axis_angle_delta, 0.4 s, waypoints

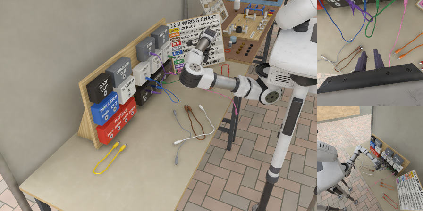R 657 -158 207, 31 12 -94, 20 -98 -6, 21. Base. Camera 145 1166 1051, 39 -69 -61, -88 -46 -4

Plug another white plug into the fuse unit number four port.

position: -1.8 15.8 -2.0; rotation: -0.25 0.08 0.96 16.8
base: 0.0 0.0 0.0
